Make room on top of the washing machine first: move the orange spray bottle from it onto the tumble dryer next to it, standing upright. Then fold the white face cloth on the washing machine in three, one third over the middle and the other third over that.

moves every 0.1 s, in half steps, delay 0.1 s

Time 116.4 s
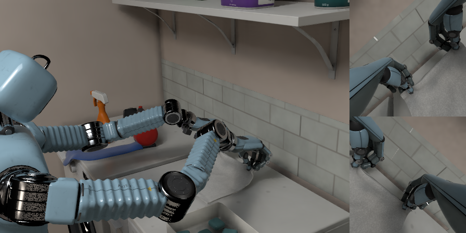C520 R553656556509599505582490557000t516578627i525594628m507595628r489591622l473593606e490627462 L532657594509599504407510465001t516424626i525407627m507406627r489410622l473407606e419633578

R485488493502500497500 L486488492501500496500
R485490490502500497500 L485490490
R482492491502500497500 L482492494501500496500
R480492490502500497500 L482492494501500496500
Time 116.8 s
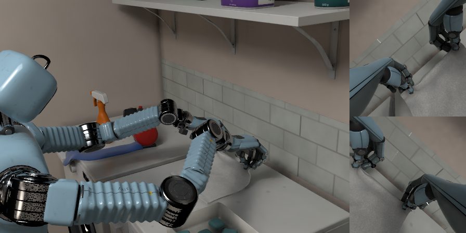C520 R550654555511599507581487556000t516578627i525594628m507595628r489591622l473593606e491628460 L530655593512599505407513465001t516424626i525407627m507406627r489410622l473407606e416634579

R480494487502500497500 L481496492502500497500
R480500487504498495500 L480498490504500495500
R480506487504500495500e504514472 L477504487502500494500
R478508486504500495500 L474506485501500493500e469516511
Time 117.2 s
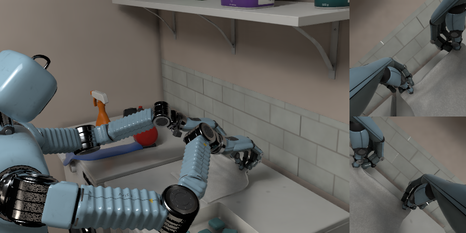C520 R545654552515598510581482556000t516578627i525594628m507595628r489591622l473593606e492632453 L525654590516598507408518465001t516424626i525407627m507406627r489410622l473407606e410638582

R475510486502500494500 L474508487502500494500
R474508487505500494500 L476508489502500494500
R476510489504500495500 L479512488502500494500
R479512488502500497500i499495498 L483514489502500494500
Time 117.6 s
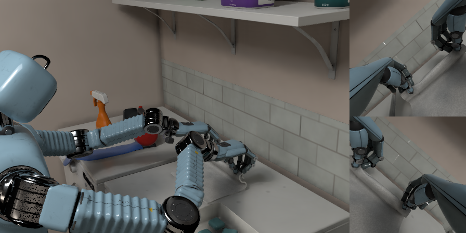C520 R540656550520597513580476555000t516578627i525594628m507595628r489591622l473593606e491636448 L520656588522597509409523465001t516423626i525407627m507406627r489410622l473407606e403642583

R480514490502500497500 L485514490
R482516491502500497500 L485516490502500497500
R485516493502498497500 L485516493
R487518495 L487518495500502497500
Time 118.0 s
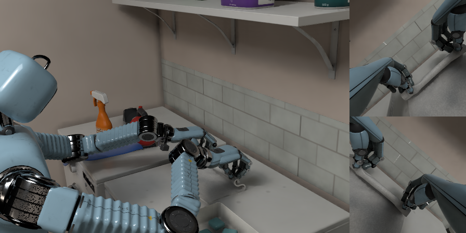C520 R537659548522596515579473555000t516579627i525594628m507595628r489591622l473593606e490640446 L517659586524596511410526465001t516423626i525407627m507406627r489410622l473407606e400645583

R489518494501500498500 L488516496500502497500
R491516495 L490514497501500498500
R494514495500500497500 L492512497
R495514496 L495512496501500498500
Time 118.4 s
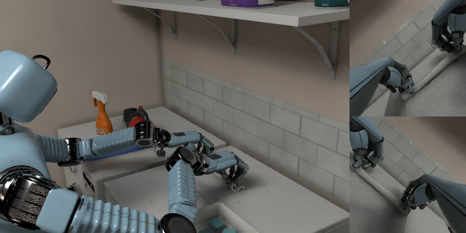C520 R535662547523596516579472555000t516579627i525594628m507595628r489591622l473593606e489643443 L515663585526596511410528466001t516423626i525406627m507406627r489410622l473407606e397648582

R497508498 L497508498
L498502499
hold
hold
